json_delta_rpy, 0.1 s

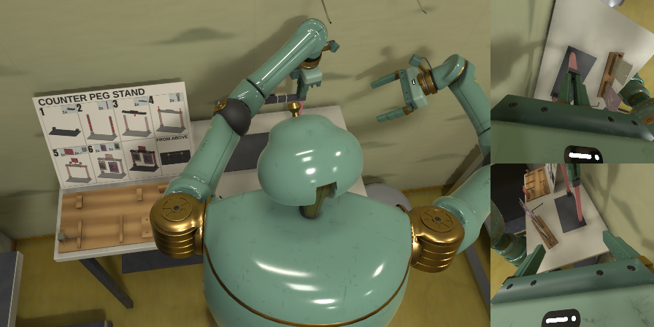R 543 -237 230, -5 82 -57, 100 5 0, 110. L 567 -20 231, -1 1 -100, -93 -36 1, 7. Base. Camera -277 90 1232, 51 3 -86, 6 -100 0

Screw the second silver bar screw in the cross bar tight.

{"left": {"grip": 0.20}}
